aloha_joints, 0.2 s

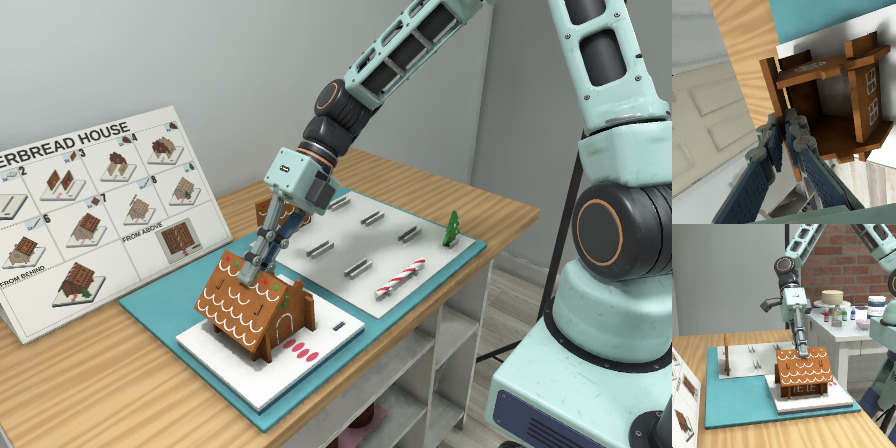R joints 37 34 48 118 34 38 -23, 453 216 141, 0 71 -71, 0 -71 -71, 6. Torso joints 373. Base. Camera -48 572 579, 59 -63 -51, -74 -68 -2
[0.639, 0.601, 0.832, 2.056, 0.594, 0.665, -0.394, 0.04, 0.373, 0.000, 0.000, 0.000]

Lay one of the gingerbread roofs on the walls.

[0.640, 0.605, 0.828, 2.054, 0.591, 0.664, -0.397, 0.00, 0.373, 0.000, 0.000, 0.000]
